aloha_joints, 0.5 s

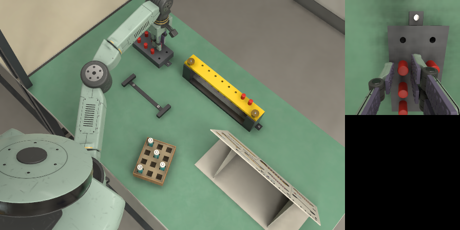R joints -36 100 87 46 85 99 92, 889 150 61, 0 0 -100, -98 22 0, 25. Torso joints 613. Base. Camera 76 -358 1367, 38 20 -90, 52 -85 3
[-0.625, 1.749, 1.521, 0.795, 1.479, 1.733, 1.608, 0.21, 0.613, 0.000, 0.000, 0.000]

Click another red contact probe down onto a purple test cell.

[-0.623, 1.740, 1.524, 0.790, 1.480, 1.728, 1.610, 0.00, 0.613, 0.000, 0.000, 0.000]
